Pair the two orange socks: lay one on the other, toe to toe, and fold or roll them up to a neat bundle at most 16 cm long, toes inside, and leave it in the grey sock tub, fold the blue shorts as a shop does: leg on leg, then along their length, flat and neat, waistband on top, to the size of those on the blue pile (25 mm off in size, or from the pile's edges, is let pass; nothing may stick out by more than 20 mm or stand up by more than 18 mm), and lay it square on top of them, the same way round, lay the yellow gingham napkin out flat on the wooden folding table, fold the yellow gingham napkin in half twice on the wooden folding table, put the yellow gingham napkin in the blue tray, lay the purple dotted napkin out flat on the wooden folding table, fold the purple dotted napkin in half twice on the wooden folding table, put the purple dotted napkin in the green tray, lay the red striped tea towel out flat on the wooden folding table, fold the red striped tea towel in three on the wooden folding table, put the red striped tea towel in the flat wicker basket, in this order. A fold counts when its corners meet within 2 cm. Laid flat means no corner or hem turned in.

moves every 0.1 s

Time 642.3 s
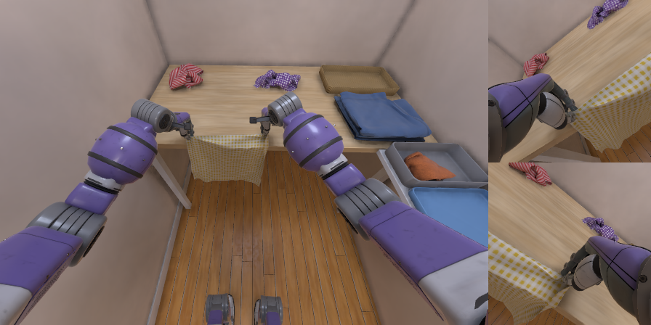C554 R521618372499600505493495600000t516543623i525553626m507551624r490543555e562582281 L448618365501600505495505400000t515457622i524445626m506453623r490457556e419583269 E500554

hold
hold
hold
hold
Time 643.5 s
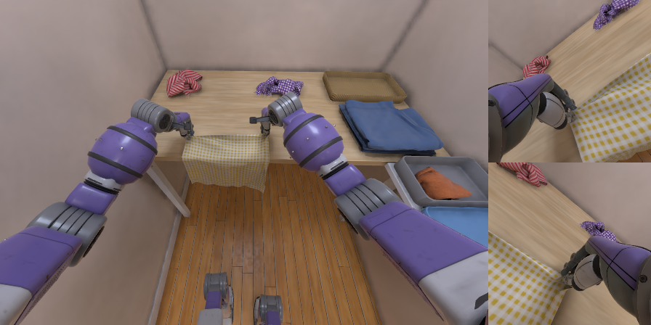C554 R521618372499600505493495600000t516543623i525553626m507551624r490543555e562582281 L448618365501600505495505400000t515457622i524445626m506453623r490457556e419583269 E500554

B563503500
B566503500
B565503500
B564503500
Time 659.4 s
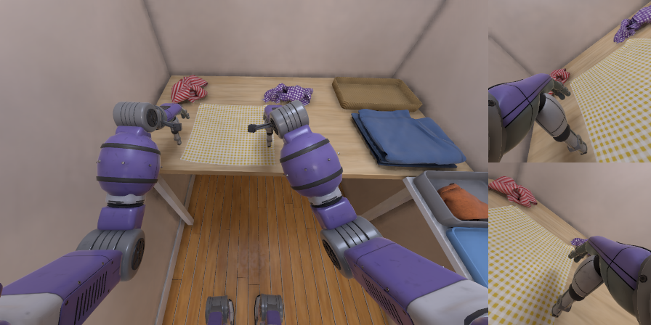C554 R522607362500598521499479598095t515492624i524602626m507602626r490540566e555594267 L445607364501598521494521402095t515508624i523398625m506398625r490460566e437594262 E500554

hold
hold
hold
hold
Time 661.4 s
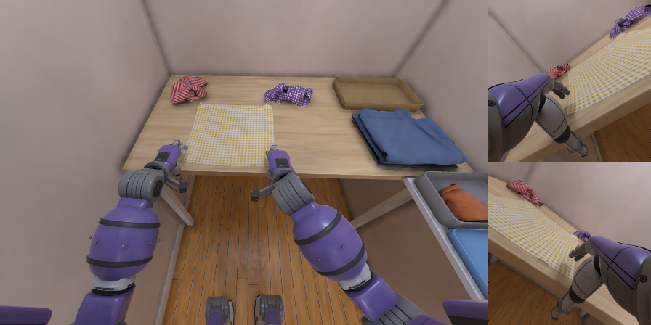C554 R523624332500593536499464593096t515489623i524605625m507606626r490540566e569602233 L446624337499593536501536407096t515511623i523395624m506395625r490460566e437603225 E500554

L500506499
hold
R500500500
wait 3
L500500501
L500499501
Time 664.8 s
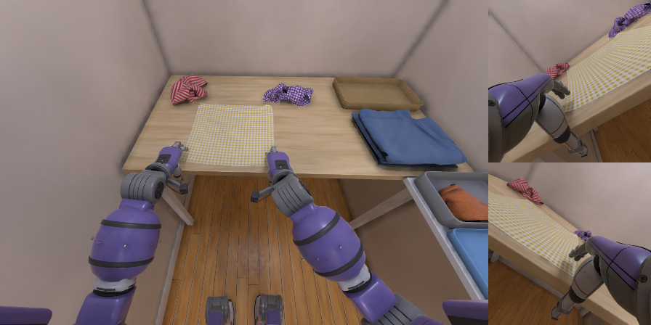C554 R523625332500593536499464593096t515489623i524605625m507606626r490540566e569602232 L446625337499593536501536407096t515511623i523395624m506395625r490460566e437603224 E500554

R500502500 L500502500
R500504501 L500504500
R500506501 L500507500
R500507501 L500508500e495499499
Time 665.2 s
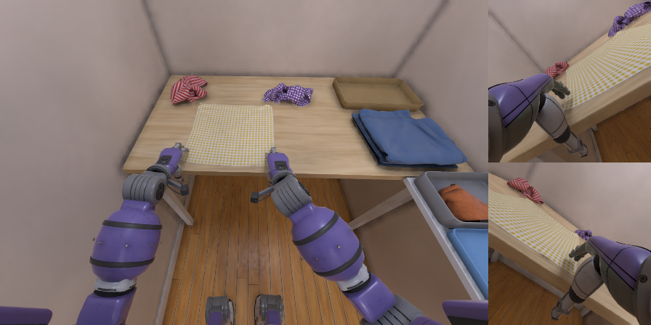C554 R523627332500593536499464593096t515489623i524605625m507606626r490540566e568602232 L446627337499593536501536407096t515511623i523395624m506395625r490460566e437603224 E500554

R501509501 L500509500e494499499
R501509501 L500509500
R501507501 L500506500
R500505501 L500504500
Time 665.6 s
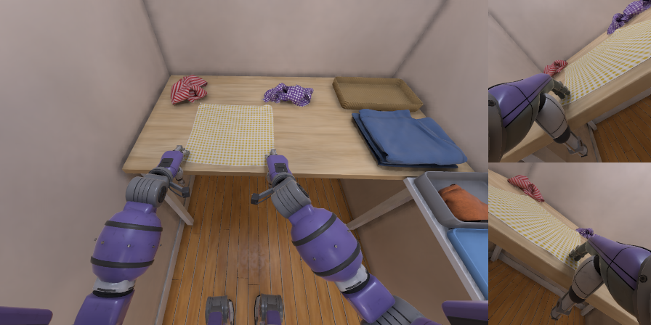C554 R523630333500593536499464593096t515489623i524605625m507606626r490540566e568602232 L446630337499593536501536407096t515511623i523395624m506395625r490460566e436603224 E500554

R500503500
L500501500
Rm500499500
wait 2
Rm499498500
Lm500500501
hold
R500501498m500498500 L500500497m500500501
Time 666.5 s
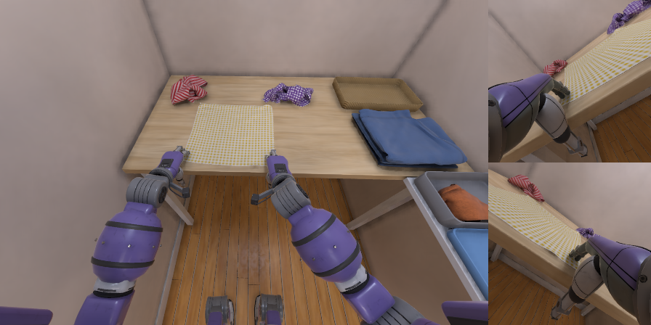C554 R523631333500593536499464593096t515489623i524605625m506606625r490540566e568602232 L446631337499593536501536407096t515511623i523395624m506394625r490460566e436603224 E500554

R500501495 L500500493
R501500490 L500501488
R501500487m500498501 L501501484
R501500486 L501500483
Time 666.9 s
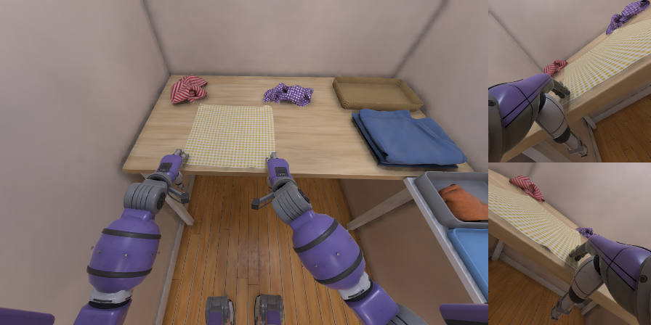C554 R524630329500593536499464593096t515489623i524605625m506606625r490540566e569602228 L446631332499593536501536407096t515511623i523395624m506393626r490460566e436603219 E500554

R501500487e506498490 L500500483
R501501486e506498490 L500500483m499502499
R501501486 L501500483
R501501486 L501500483
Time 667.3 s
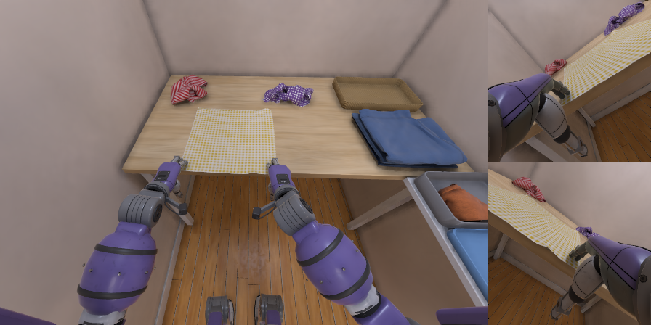C554 R524631323500593536499464593096t515489623i524605625m506606625r490540566e571602223 L446631325499593536501536407096t515511623i523395624m506395625r490460566e436602211 E500554

R501500487 L500500483m500501500
R501500489 L500500486m501500500
R501501492m500497500 L500501490
L500501495
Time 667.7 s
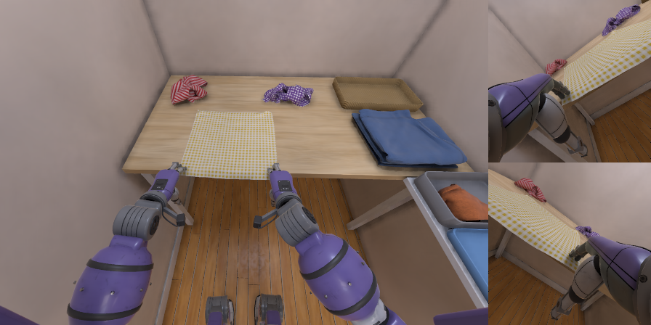C554 R525631318500593536499464593096t515489623i524605625m506606625r490540566e572601219 L447631319499593536501536407096t515511623i523395624m506395625r490460566e436600205 E500554

R500500499 L500500498
hold
hold
Rm501498501
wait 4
Rm500499501
hold
R500501500
Rm500499500
hold
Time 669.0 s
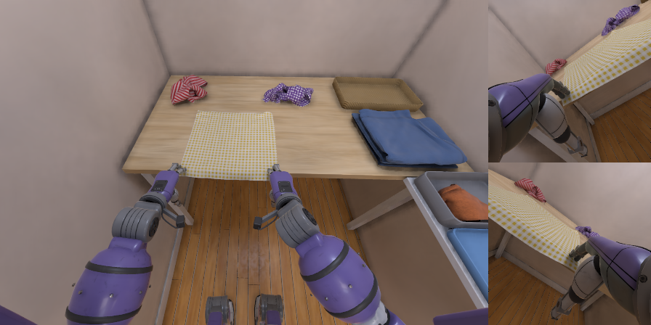C554 R525630318500593536499464593096t515489623i524605625m507605626r490540566e572601218 L447631318499593536501536407096t515511623i523395624m507395625r490460566e436600205 E500554

Rm499499500
hold
hold
Rm500499500
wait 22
Rm499499500
hold
hold
hold
Rm500499500
hold
hold
hold
Rm500499501
hold
hold
hold
hold
Rm501499500
hold
L500497502
L500493504
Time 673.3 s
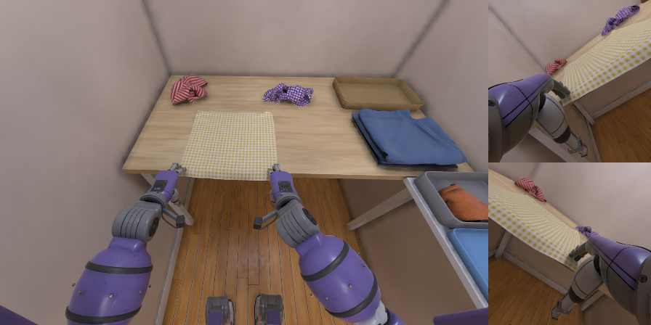C554 R525630318500593536499464593096t515489623i524605625m507605625r490540566e572601218 L447630319499593536501536407096t515511623i523395624m507395625r490460566e436600205 E500554

L501494506
L501497508
Rm500499500 L500501508
L500503506
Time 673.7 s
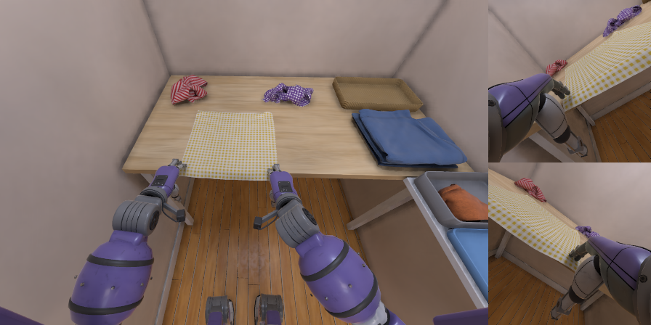C554 R525630318500593536499464593096t515489623i524605625m507605625r490540566e572601218 L447629322499593536501536407096t515511623i523395624m507395625r490460566e436601208 E500554

L500506503
L500507500
L500504497
L500502494
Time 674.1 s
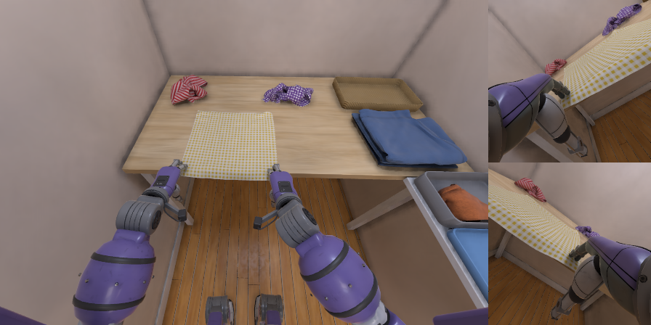C554 R525630318500593536499464593096t515489623i524605625m507606625r490540566e572601218 L447631322499593536501536407096t515511623i523395624m507394625r490460566e436601208 E500554

L500501492m500500501
Rm499499501 L500501492
L500501495
Lm500502501
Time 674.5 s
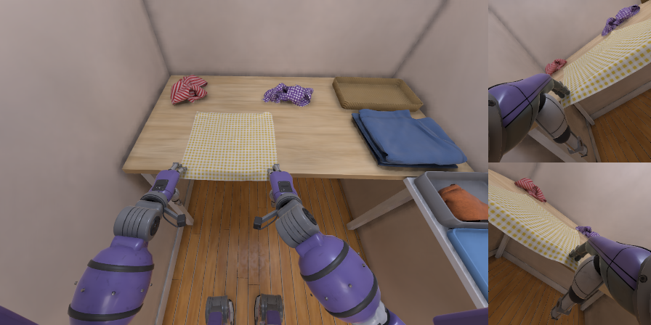C554 R525630318500593536499464593096t515489623i524605625m506606625r490540566e572601218 L447631319499593536501536407096t515511623i524395624m507393625r490460566e436600205 E500554

Lm499503500
hold
Rm500498500 Lm500504500
Lm500503501
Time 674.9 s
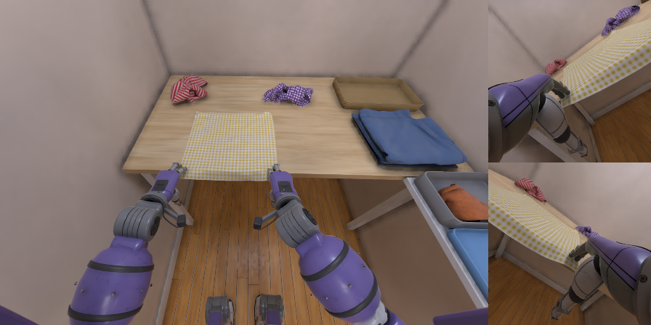C554 R525630318500593536499464593096t515489623i524605625m506605626r490540566e572601218 L447631319499593536501536407096t515511623i523395624m506394625r490460566e436600205 E500554

Li501501500m500503501
Li500502501
Rm501498500 Li500504501m500503501
Li500505502
Li500505501
Rm500499501 Li500506501m500503500
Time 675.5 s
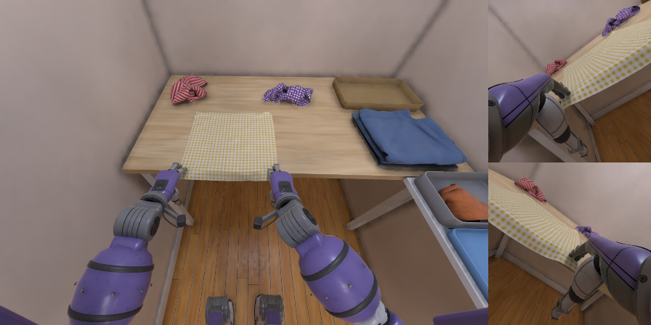C554 R525630318500593536499464593096t515489623i524605625m507605625r490540566e572601218 L447631319499593537501537407096t515511623i524397625m506395626r490460566e436600205 E500554

Li500506501
Li500506501
Li499507502
Li499508502
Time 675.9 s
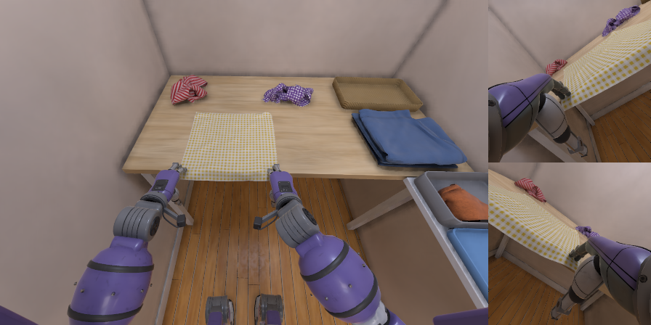C554 R525630318500593536499464593096t515489623i524605625m507605626r490540566e572601218 L447630319499593537501537407096t515511623i524399625m506396625r490460566e436600205 E500554

Li499509502
Li499509502m500499500
Li499509502
hold
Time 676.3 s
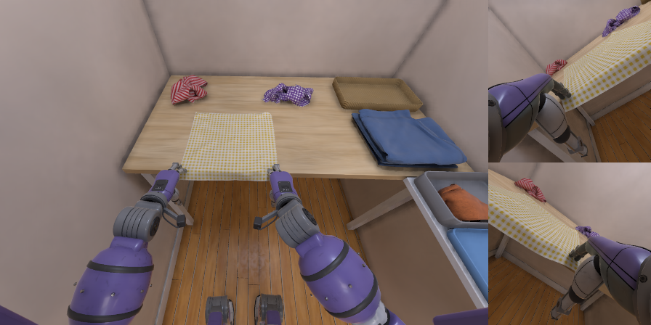C554 R525630318500593536499464593096t515489623i524605625m507606626r490540566e572601218 L447630319499593537501537407096t515511623i523403626m506396625r490460566e436600205 E500554

Li500507501m500499500
Rm499498500 Lm500499500
Li500504501
hold
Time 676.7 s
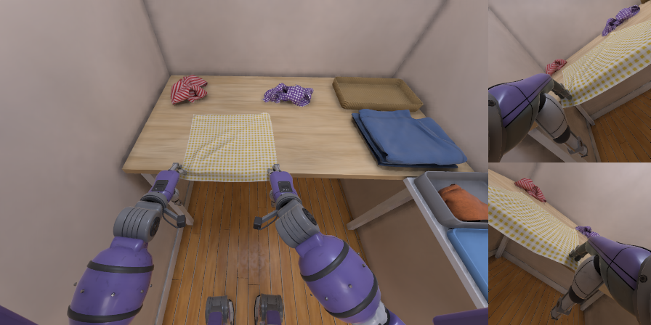C554 R525630318500593536499464593096t515489623i524605625m506605625r490540566e572601218 L447631319499593537501537407095t515511623i523409627m506394625r490460566e436600205 E500554

L500501500i500499500
Rm500499500 Li500498499
Li501492498
Li501488498
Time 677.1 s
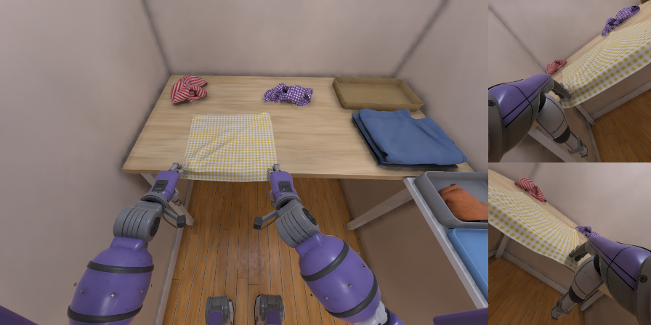C554 R525630318500593536499464593096t515489623i524605625m506605625r490540566e572601218 L447631319499593537501537407096t515511623i523404627m506394625r490460566e436600205 E500554

Li501489498
Li501490497
Li501489497
Li501487496m500503501
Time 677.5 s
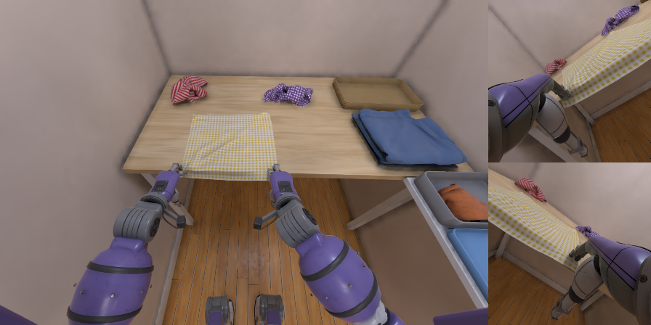C554 R525630318500593536499464593096t515489623i524605625m506605625r490540566e572601219 L447631318499593536501536407096t515511623i523403627m506392625r490460566e436600205 E500554

Li501486495m500504501
Li501485494
Rm501499500 Li501484494m500505501
Li501483494
Lm500506501
Rm500499501
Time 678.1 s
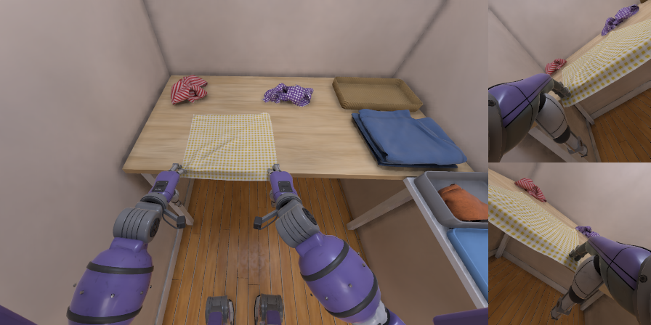C554 R525630318500593536499464593096t515489623i524605625m507605625r490540566e572601219 L447631318499593536501536407096t515511623i523401626m507392625r490460566e436600205 E500554

Lm499507501
Li501485495m499508502
Li501486495
Li501497499m500505501
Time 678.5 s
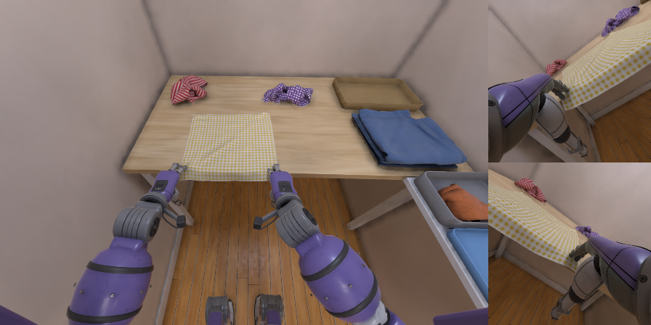C554 R525630318500593536499464593096t515489623i524605625m507605626r490540566e572601218 L447631319499593537501537407096t515511623i524387621m506397626r490460566e436600205 E500554

Li500506503
Li500507503
Rm499499500 Lm500502500
Lm500501500
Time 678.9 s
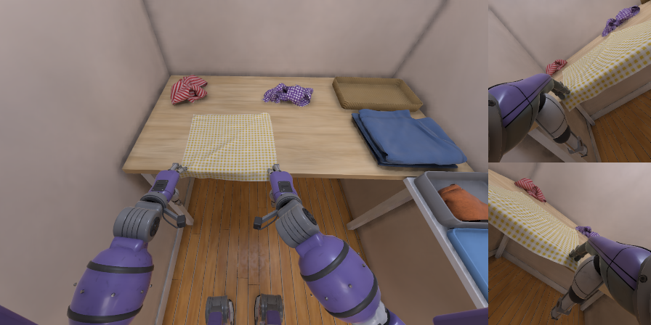C554 R525630318500593536499464593096t515489623i524605625m507605626r490540566e572601218 L447631319499593537501537407096t515511623i524394624m506397625r490460566e436600205 E500554

hold
Lm500501501
Rm500499500 Lm500500501
hold
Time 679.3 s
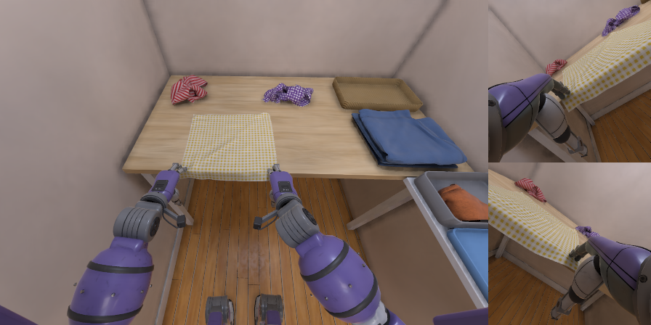C554 R525630318500593536499464593096t515489623i524605625m506605625r490540566e572601218 L447631319499593537501537407096t515511623i524394624m506396625r490460566e436600205 E500554

hold
hold
Lm501499500
hold
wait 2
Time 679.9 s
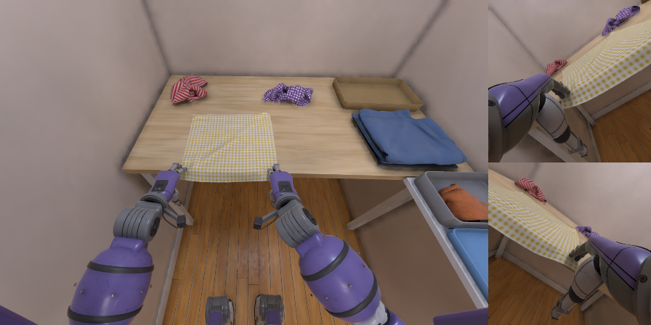C554 R525630318500593536499464593096t515489623i524605625m506605625r490540566e572601218 L447631319499593537501537407096t515511623i524394624m507395625r490460566e437600205 E500554

hold
Lm499500501
hold
hold
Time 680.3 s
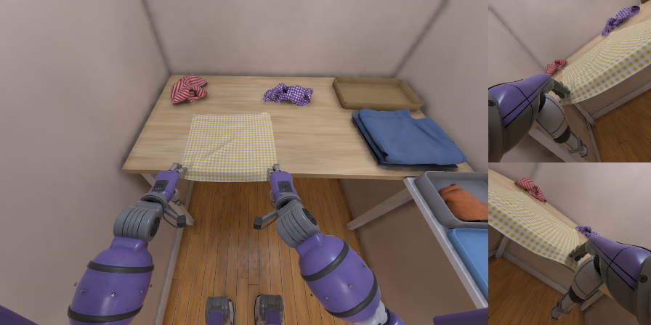C554 R525630318500593536499464593096t515489623i524605625m506605625r490540566e572601218 L447631319499593537501537407096t515511623i524394624m506393626r490460566e437600205 E500554

Lm500502500
hold
hold
hold
hold
Lm499503500
Lm499503501
hold
Lm500503501
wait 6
Rm500499501 Lm500503500
hold
hold
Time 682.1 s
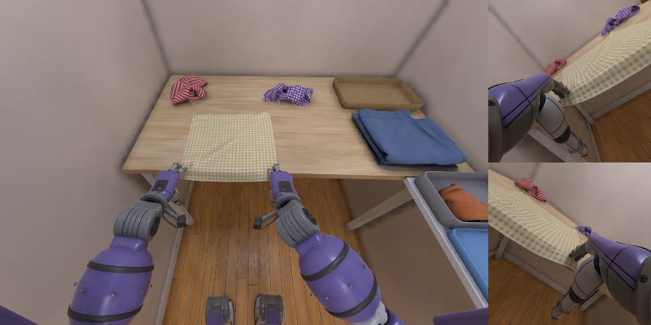C554 R525630318500593536499464593096t515489623i524605625m506605625r490540566e572601218 L447631319499593537501537407096t515511623i524394624m506394625r490460566e436600205 E500554

Lm500503501
hold
Rm500499500 Lm500504501
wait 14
Rm499499500
hold
hold
Lm499504501
hold
Rm500498500
hold
Lm500504501
hold
Rm501499500
hold
hold
hold
Rm500499501
hold
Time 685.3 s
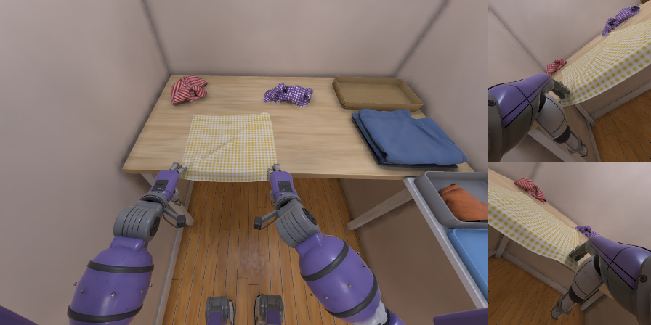C554 R525630318500593536499464593096t515489623i524605625m507605625r490540566e572601218 L447631319499593537501537407096t515511623i524394624m506395625r490460566e436600205 E500554

hold
hold
hold
Lm500503501
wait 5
Lm500503500
hold
hold
hold
Rm499500500
hold
Lm500504501
Rm500499500
hold
hold
hold
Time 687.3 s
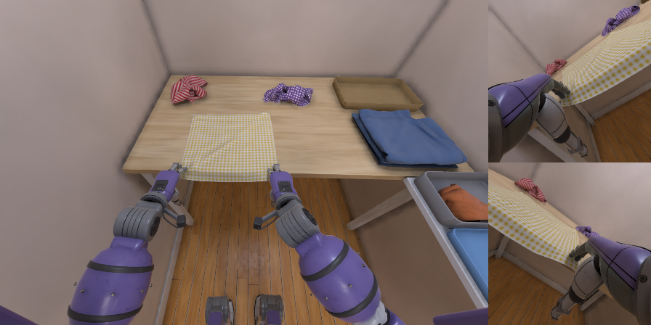C554 R525630318500593536499464593096t515489623i524605625m506605625r490540566e572601218 L447631319499593537501537407096t515511623i524394624m506395625r490460566e436600205 E500554

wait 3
Rm501499501
hold
hold
Rm500499500
hold
hold
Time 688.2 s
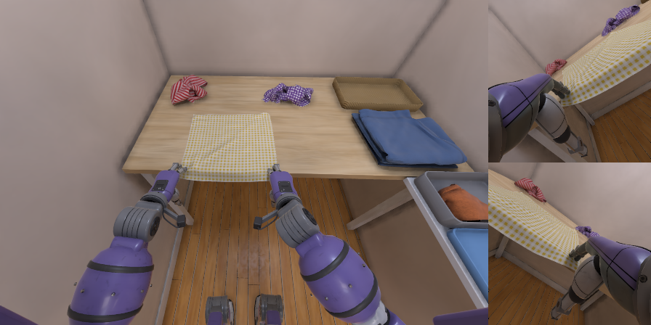C554 R525630318500593536499464593096t515489623i524605625m507606625r490540566e572601218 L447631319499593537501537407096t515511623i524394624m506395625r490460566e436600205 E500554

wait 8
Rm500498500
hold
hold
R500499500 L500499500
R499497500 L500497500
R499497500502500500500 L500497500501500500500
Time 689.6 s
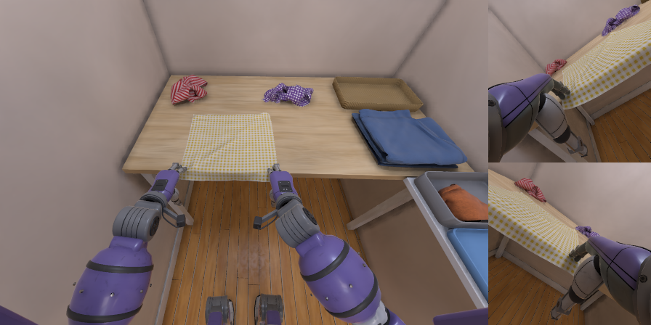C554 R524630318500593536499464593096t515489623i524605625m506604625r490540566e572601218 L447630319499593536501536407096t515511623i524394624m506397626r490460566e436600205 E500554

R499498500505500500500m500501500 L500497500504500500500m500501500
R500501499508500500500 L501500499508500500500m500498499e500497490
R500504499510500500500 L501503499510500500500m500497499e498496488
R499505500510500500500 L501505499510500500500e502497489
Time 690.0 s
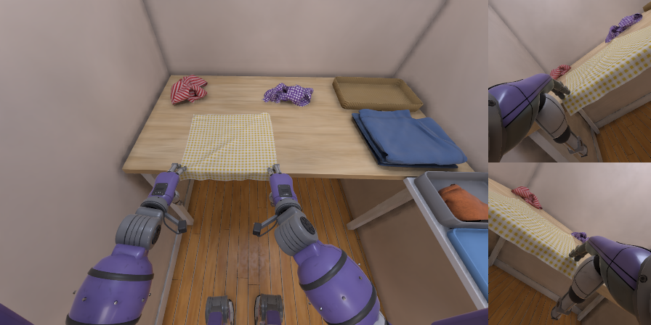C554 R524630318500588547499453588096t515489623i524605625m506605625r490540566e570601214 L447630319499588547501547412096t515511623i524394624m506396625r490460566e436599202 E500554

R499506500510500500500 L501505499511500499500
R500506499511500500500 L501506499511500499500m500499500
R501506499511500500500 L500506499511500500500
R500506499511500500500e484499485 L500506499511500500500
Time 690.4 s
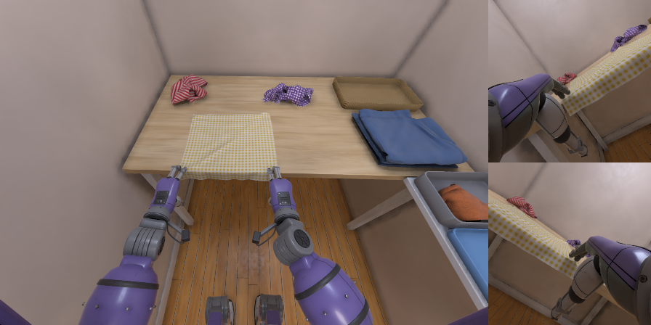C554 R524632319500580560499440580096t515489623i524605625m506605625r490540566e565601207 L447632319499580561501561420096t515511623i524394624m506395625r490460566e441599198 E500554

R500506500510500500500e488499491 L501505500510500500500
R500505500508500500500e496500496 L500505500508500500500
R500503500507500500500e501500501 L500504499506500500500
hold
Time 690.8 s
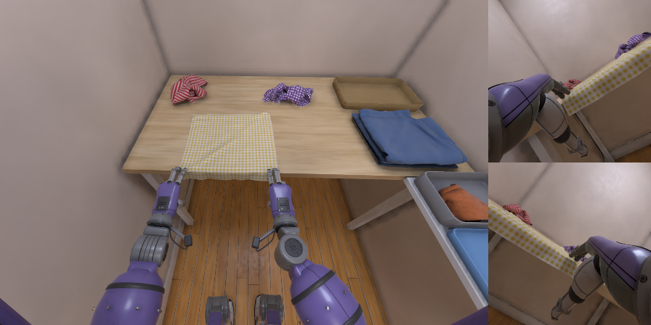C554 R524634319499572569499431572096t515489623i524605625m506605625r490540566e563601205 L447634319500572569501569428096t515511623i524394624m506395625r490460566e445599197 E500554

L500500500501500500500
hold
hold
R500500500
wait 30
R500501503 L500501503
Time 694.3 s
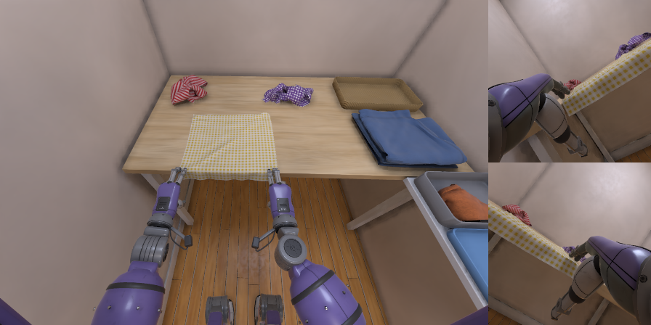C554 R524634319500572569499431572096t515489623i524605625m506605625r490540566e563601205 L447634319500572569501569428096t515511623i524394624m506395625r490460566e445599197 E500554

R500501506 L499502507
R500502507 L499503507
R500503505 L499503506
R501504503 L500504504
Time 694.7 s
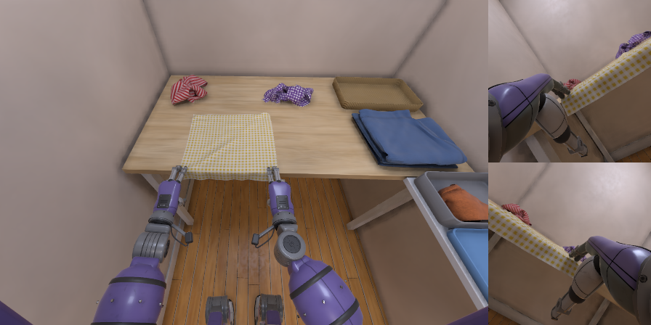C554 R524635321500572569499431572096t515489623i524605625m506605625r490540566e562601207 L447635322500572569501569428096t515511623i524394624m506395625r490460566e445600199 E500554

R501505503 L500504504
R500503505 L500503505
R500501505 L500501506
R500499504 L500498505
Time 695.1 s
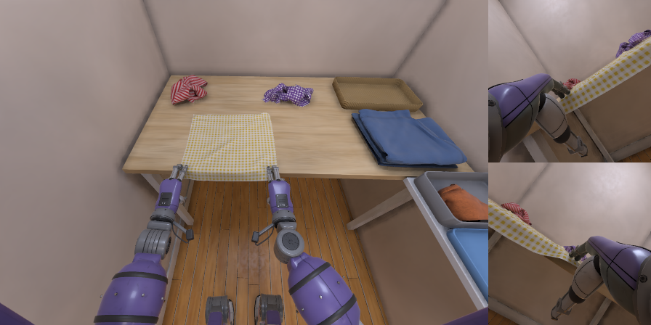C554 R524636323500572570499430572096t515489623i524605625m506606625r490540566e562602209 L447636324500572569501569428096t515511623i524394624m506394625r490460566e445601201 E500554

R500497502 L500496503
R500494500 L500494501
R500493498 L500493499
hold
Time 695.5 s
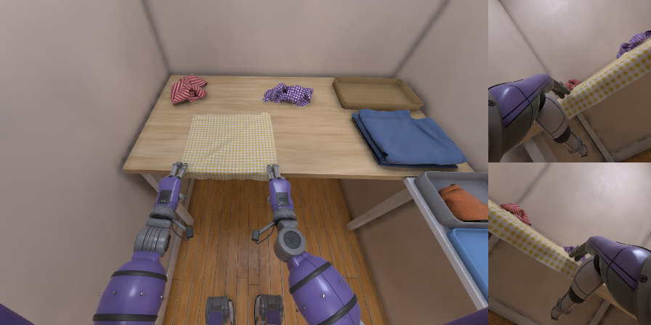C554 R524634323500572569499431572096t515489623i524605625m506605625r490540566e562602208 L447634325500572569501569428096t515511623i524394624m506394625r490460566e444601201 E500554

hold
hold
hold
hold
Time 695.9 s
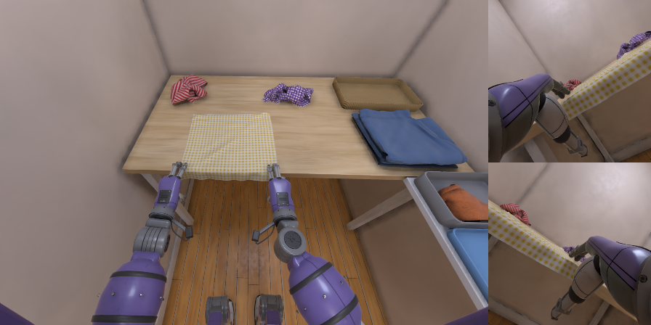C554 R524633323500572569499431572096t515489623i524605625m506605625r490540566e562602208 L447633324500572569501569428096t515511623i524394624m506394625r490460566e444600201 E500554

hold
hold
hold
hold
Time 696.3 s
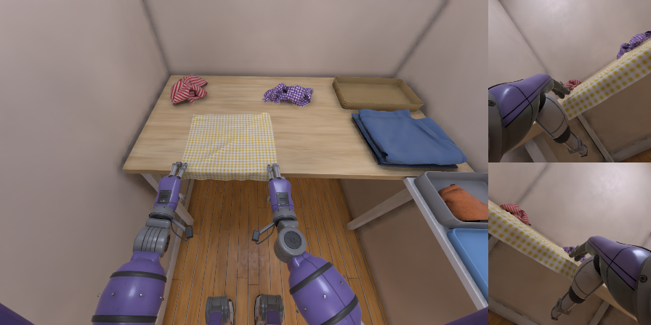C554 R524633323500572569499431572096t515489623i524605625m506605625r490540566e562602208 L447633324500572569501569428096t515511623i524394624m506394625r490460566e444600201 E500554

hold
hold
hold
hold
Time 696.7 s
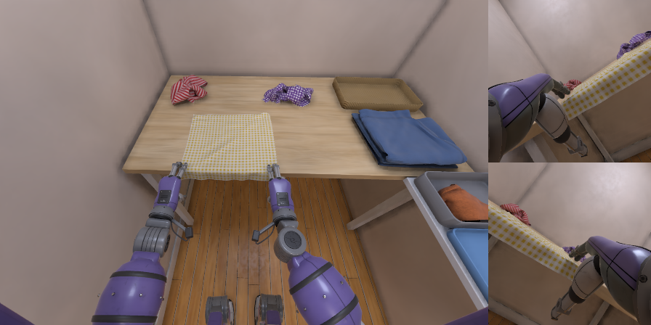C554 R524633323500572569499431572096t515489623i524605625m506605625r490540566e562602208 L447633324500572569501569428096t515511623i524394624m506394625r490460566e444600201 E500554

hold
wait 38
R500501498 L500501497
R500503497 L500503495
R500505497 L500505495
